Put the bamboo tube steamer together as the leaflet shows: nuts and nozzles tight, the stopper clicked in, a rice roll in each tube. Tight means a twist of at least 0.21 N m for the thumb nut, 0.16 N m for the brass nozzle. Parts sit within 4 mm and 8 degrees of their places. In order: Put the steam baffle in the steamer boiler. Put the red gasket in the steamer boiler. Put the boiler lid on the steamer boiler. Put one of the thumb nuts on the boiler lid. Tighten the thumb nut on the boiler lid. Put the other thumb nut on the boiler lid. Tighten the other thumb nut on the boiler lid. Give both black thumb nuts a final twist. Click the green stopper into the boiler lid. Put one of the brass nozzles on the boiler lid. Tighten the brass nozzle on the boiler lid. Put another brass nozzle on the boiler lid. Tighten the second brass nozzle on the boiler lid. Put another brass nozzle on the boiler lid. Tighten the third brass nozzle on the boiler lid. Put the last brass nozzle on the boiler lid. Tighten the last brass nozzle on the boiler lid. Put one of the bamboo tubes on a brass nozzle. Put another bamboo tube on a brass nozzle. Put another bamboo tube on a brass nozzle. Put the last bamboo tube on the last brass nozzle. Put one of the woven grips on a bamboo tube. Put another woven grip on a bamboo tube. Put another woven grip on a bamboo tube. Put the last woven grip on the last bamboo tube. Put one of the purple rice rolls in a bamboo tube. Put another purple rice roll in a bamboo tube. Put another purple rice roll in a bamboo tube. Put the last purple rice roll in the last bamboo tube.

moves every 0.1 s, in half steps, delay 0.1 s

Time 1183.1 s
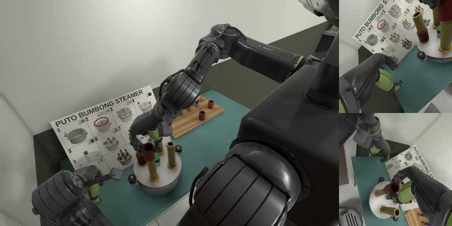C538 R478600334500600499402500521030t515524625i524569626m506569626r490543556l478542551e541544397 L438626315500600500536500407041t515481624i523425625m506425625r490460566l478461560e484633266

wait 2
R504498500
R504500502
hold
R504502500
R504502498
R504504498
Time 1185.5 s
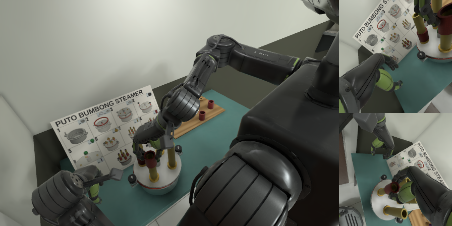C538 R478610334499600499402500521030t514524624i524569626m506569626r490543556l478542551e539552398 L438626315500600500536500407041t515481624i523425625m506425625r490460566l478461560e485633266

R504510500e498530502
R502508500
R502510500
R502510500
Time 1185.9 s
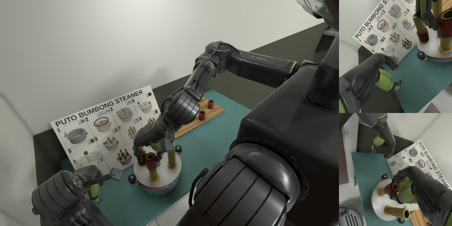C538 R478612335500600499402500521030t514524624i524569626m506569626r490543556l478542551e539558398 L438625315500600500536500407041t515481624i523425625m506425625r490460566l478461560e484634266

R504510500
R504510500e498516500
R502510500
R502510500e500526502
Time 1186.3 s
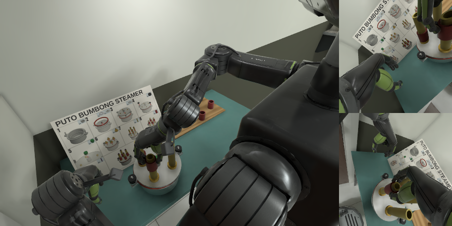C538 R478615334500600499402500521030t514524624i524569626m506569626r490543556l478542551e539560398 L438625315500600500536500407041t515481624i523425625m506425625r490460566l478461560e484633266

R504512500e498532500
R504510500
R502506500
R504510500e500514500
